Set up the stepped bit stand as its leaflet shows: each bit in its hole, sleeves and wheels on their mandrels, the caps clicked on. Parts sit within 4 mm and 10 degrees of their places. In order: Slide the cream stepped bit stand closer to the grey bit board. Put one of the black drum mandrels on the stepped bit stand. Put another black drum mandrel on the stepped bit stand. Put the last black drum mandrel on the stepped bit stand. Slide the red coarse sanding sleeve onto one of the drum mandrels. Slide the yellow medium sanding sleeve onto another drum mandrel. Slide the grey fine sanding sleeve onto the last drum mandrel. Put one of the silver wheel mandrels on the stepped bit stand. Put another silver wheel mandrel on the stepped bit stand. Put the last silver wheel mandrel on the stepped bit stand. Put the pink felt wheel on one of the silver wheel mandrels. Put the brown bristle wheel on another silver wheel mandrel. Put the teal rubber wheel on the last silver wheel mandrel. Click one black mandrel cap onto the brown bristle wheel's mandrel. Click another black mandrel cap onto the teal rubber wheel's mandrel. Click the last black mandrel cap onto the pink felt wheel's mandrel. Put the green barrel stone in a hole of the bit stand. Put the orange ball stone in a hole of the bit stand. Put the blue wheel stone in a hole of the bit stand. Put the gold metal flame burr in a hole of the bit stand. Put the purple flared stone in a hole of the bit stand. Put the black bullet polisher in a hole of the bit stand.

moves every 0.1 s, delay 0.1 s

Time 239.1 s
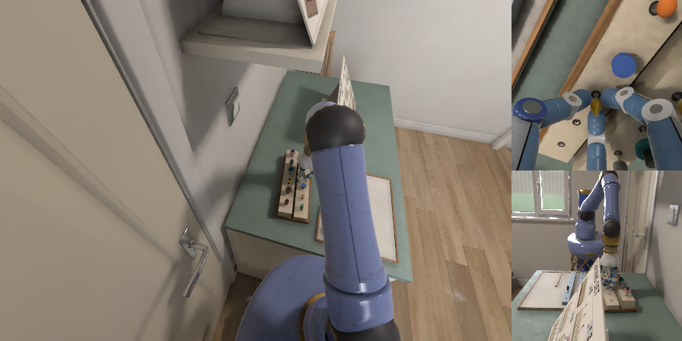C554 R548682375499600501401499516016t500483647i514507647m486508647e532565313

hold
R500499500t500499500
R500492500
R501484499
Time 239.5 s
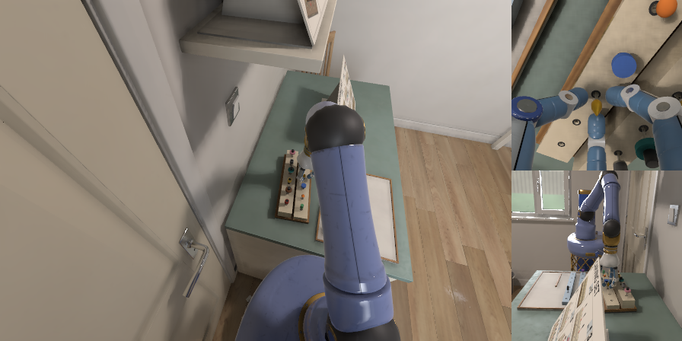C554 R548682375499600501401499516022t500481647i517509647m483509647e532565313

R503480492
R505479483t500498500i501501500m499501500e499482484
R509482471i502502500m498501500e501477480
R513487461499499500500t500498500e506475477
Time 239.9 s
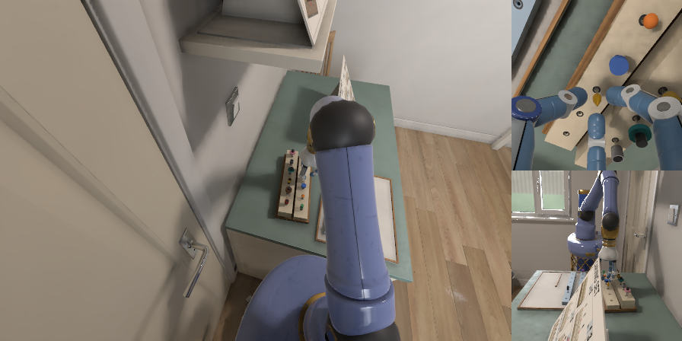C554 R550673370499600502401499517024t500480647i517509647m483510647e532556306

R516492455e509476475
R517495453498499500500e510479475
R516497452e510481477
R516499452e511483478
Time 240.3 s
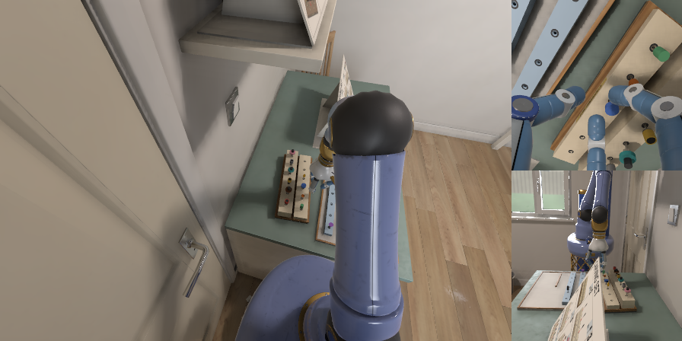C554 R557670350499600501401499515027t500479647i519511647m481510647e537546294

R516502453498499501500e511486480
R515506454
R513510462
R510513471
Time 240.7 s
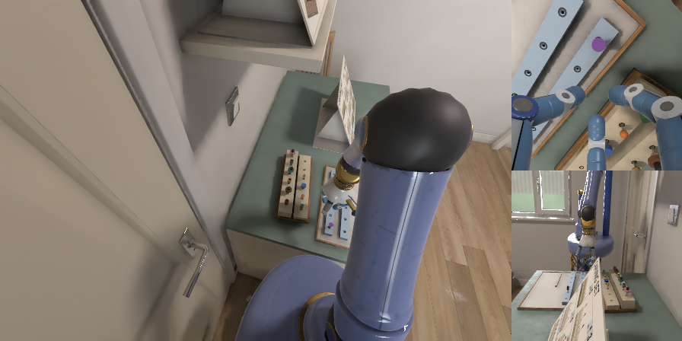C554 R563672330498600500401498514027t500479647i519511647m481511647e542541287

R506513483
R503511492
R501506497
R500502499
